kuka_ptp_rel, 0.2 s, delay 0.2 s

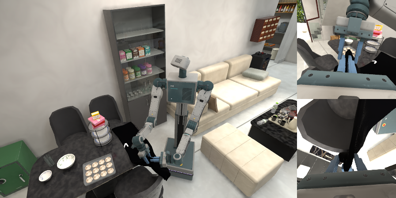R joints 47 2 65 25 -106 98, 744 -182 1068, 8 38 -92, -100 4 -7, 45. L joints 45 -16 42 69 -71 -89, 746 -152 1082, 13 -98 -17, -99 -13 -1, 6. Torso joints 915. Camera 1448 114 2162, -79 -28 -55, -28 96 -8

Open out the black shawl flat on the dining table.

R: PTP_REL {A1 0.11, A2 -0.02, A3 -0.19, A4 -0.03, A5 -0.04, A6 0.00}
R: GRIP(33.3)
L: PTP_REL {A1 0.05, A2 0.01, A3 -0.10, A4 0.04, A5 0.02, A6 -0.05}
L: GRIP(6.8)
